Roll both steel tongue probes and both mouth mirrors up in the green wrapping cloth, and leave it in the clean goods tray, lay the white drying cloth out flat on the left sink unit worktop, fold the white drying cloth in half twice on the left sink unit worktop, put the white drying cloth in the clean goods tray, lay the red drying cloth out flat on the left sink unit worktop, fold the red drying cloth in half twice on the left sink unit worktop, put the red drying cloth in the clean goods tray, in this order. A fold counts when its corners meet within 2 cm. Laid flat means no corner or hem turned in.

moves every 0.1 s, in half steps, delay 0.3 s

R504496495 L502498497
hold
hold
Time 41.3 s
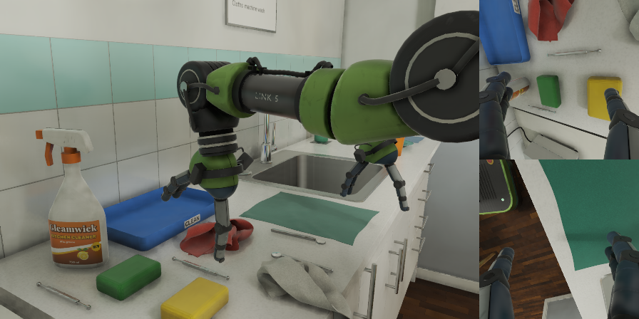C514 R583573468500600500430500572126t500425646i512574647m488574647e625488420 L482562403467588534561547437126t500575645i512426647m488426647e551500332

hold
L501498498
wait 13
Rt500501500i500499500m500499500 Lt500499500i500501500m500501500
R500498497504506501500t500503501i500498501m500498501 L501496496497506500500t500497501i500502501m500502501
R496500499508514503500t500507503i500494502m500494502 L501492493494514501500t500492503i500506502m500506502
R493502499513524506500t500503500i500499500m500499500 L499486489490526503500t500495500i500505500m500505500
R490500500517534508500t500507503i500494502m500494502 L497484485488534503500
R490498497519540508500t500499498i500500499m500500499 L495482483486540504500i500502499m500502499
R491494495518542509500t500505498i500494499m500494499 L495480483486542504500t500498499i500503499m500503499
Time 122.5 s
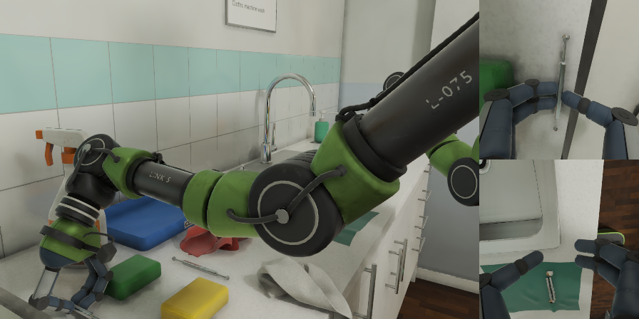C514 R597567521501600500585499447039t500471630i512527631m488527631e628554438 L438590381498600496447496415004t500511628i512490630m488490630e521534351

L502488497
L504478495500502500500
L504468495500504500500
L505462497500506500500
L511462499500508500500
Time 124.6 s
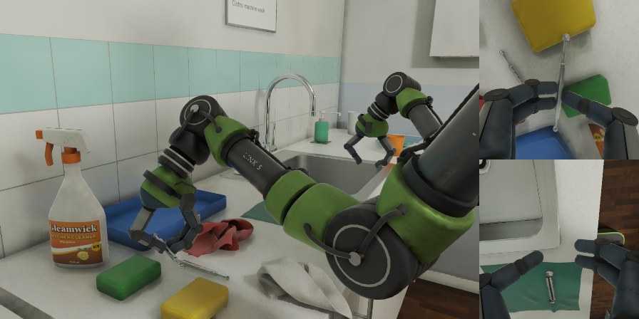C514 R597567521501600500585499447039t500471630i512527631m488527631e628554438 L474576405496600498411495454004t500511628i512490630m488490630e546547351

L596498581500538500500
L593498579500536500500
L592498578500536500500
L592498578503536500500
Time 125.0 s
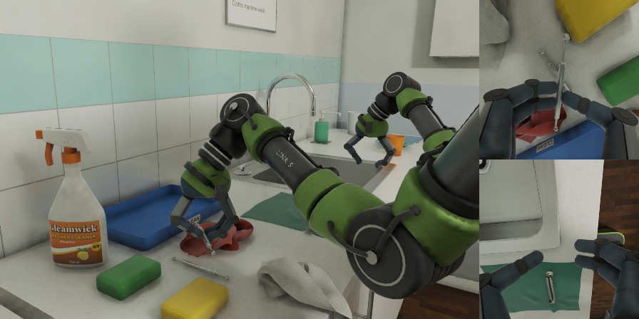C514 R597567521501600500585499447039t500471630i512527631m488527631e628554438 L489576418496600499404496474004t500511628i512490630m488490630e552548353

L593498579503536500500
L595500580501536498500
L595500583501536498500
L592504580501534498500
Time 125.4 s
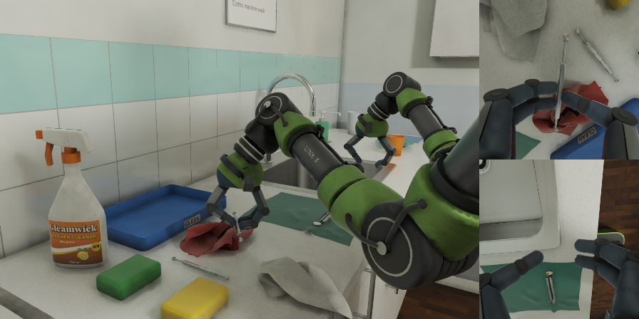C514 R597567521501600500585499447039t500471630i512527631m488527631e628554438 L504576431495600499400495494004t500511628i512490630m488490630e558548357

L588506579501530498500
L583510579500528500500t500497499i500504498m500504498
L582512577502526501500t500497499i500503499m500503499
L580514579503524500500
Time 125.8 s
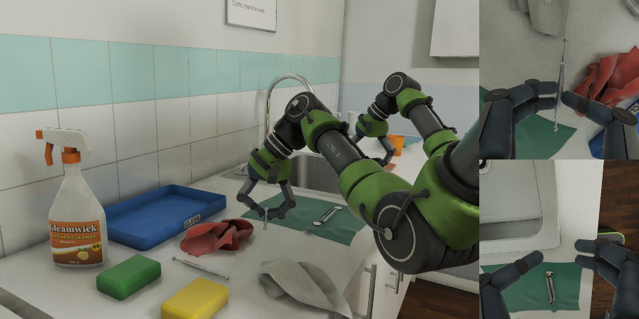C514 R597567521501600500585499447039t500471630i512527631m488527631e628554438 L520577444496600500401496514003t500511628i512490630m488490630e562546363

L498498493500500500500t500500503i500501502m500501502
Lt500499503i500502502m500502502
L464492459t500498503
Lt500499500i500501500m500501500
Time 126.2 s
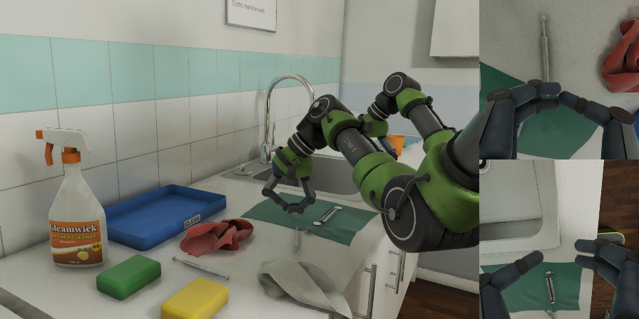C514 R597567521501600500585499447039t500471630i512527631m488527631e628554438 L533579457495600501404495528000t500507626i512494628m488494629e566542368

L497498495500498500500t500497498i500503499m500503499
Lt500495497i500504498m500505498
L507504495t500496497i500503498m500503498
L513510487500498500500t500499500i500500499m500500499
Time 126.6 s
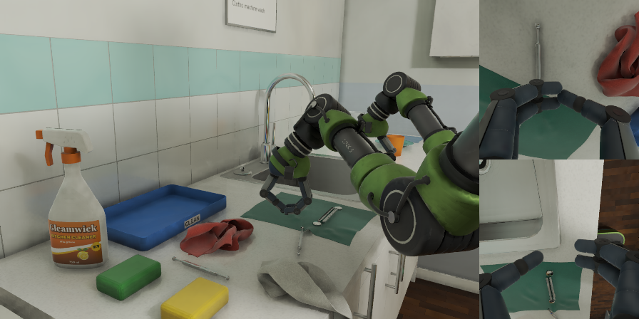C514 R596567521501600500585499447039t500471630i512527631m488527631e628554438 L528578452496600500403496523000t500506629i512495630m488495630e564544366

L523524477501496498500t500510501i500490501m500490501
L533534468t500507501i500494501m500494501
L536542467501496498500t500510501i500490501m500490501
L534546473t500507500i500493500m500492500
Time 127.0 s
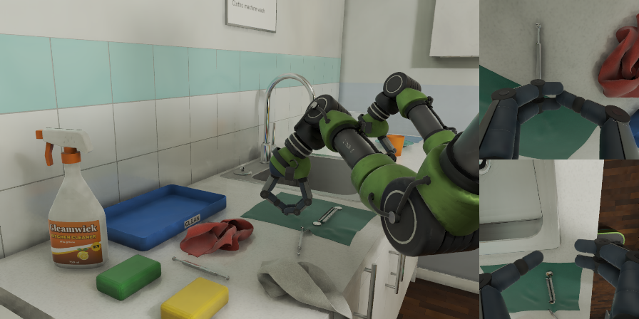C514 R597567521500600500585499447039t500471630i512527631m488527631e628554438 L529579452496600500403496522000t500505628i512496630m488496630e565545364

L525540481i500494500m500494500
L516534487500498500500t500503500
L508522493
L504512495
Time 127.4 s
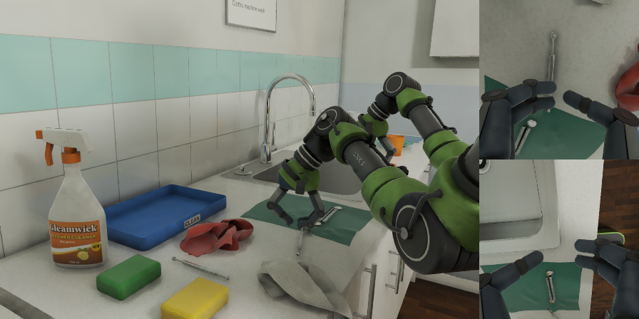C514 R597567521501600500585499447039t500471630i512527631m488527631e628554438 L534586447496600501402496520013t500516629i512486630m488486631e567548359

hold
hold
hold
L502506497500502500500
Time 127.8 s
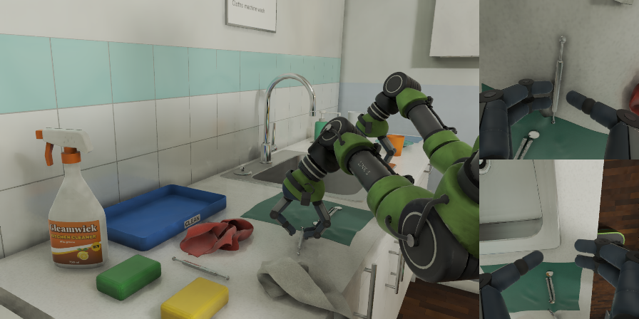C514 R597567521501600500585499447039t500471630i512527631m488527631e628554438 L535589446496600501402496520017t500518629i512484631m488484631e568549358

L502514497502504501500
L502518497
L501516496
hold
hold
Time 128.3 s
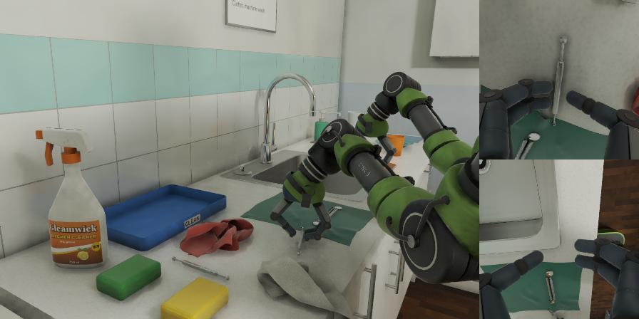C514 R597567521501600500585499447039t500471630i512527631m488527631e628554438 L536591446496600501402496521017t500518629i512484631m488484631e568549357

hold
hold
L501502498
L501504498500500497500
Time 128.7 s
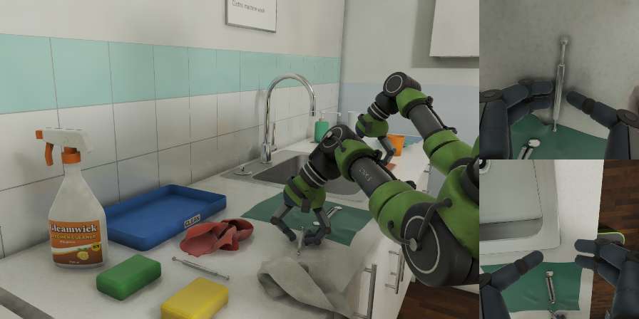C514 R597567521501600500585499447039t500471630i512527631m488527631e628554438 L536593446496600501402496521017t500518629i512484631m488484631e568549357

L500506500
hold
L501504498
hold
Lt500501501
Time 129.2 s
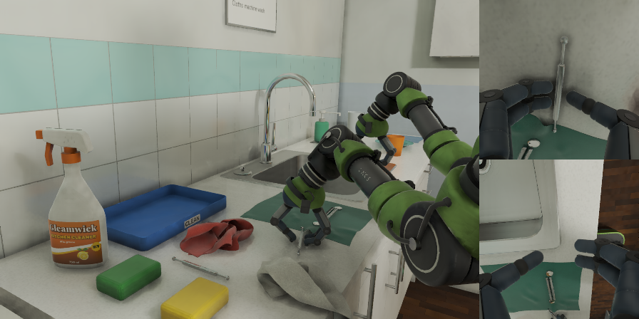C514 R597567521501600500585500447039t500471630i512527631m488527631e628554438 L536593446497600501402497521016t500517629i512484630m488484630e568549357

Lm500499500
hold
hold
Lt500496501i500505500m500505500
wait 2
Lt500496500i500505500m500505500
Lt500496500i500505500m500505500
Lt500496500i500505500m500505500
